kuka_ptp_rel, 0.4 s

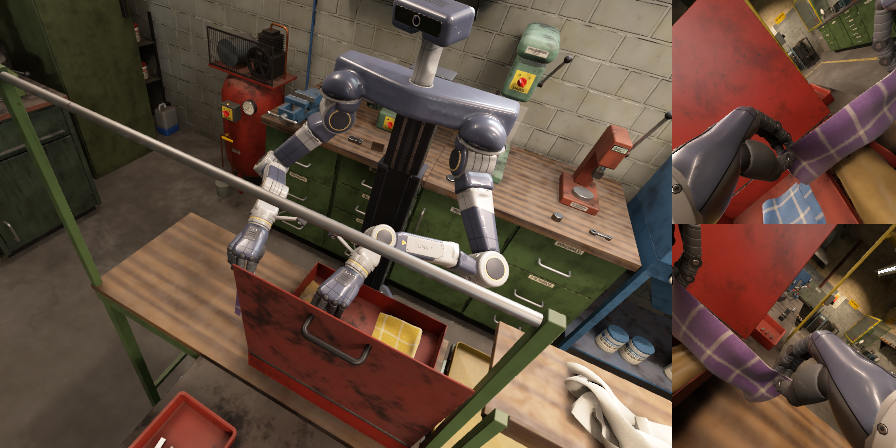R joints 57 41 -76 103 19 -51 25, 588 -178 139, 41 8 -91, 89 16 42, 0, tips 16 41 123, 24 56 125, 7 55 125, -10 43 56, -22 42 51. L joints 29 55 -82 97 5 -62 59, 592 28 147, 41 -8 -91, -89 19 -42, 0, tips 17 -42 123, 24 -55 125, 6 -55 124, -10 -43 56, -22 -42 51. Torso joints 619. Base. Camera 1052 180 873, -71 -24 -66, -44 89 15

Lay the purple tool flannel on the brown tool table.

R: PTP_REL {A1 9.80, A2 -8.51, A3 -8.00, A4 2.94, A5 -5.57, A6 4.86, A7 -3.42}
L: PTP_REL {A1 4.26, A2 -6.47, A3 -4.93, A4 3.65, A5 -8.45, A6 1.09, A7 2.46}
L: GRIP(0.2)
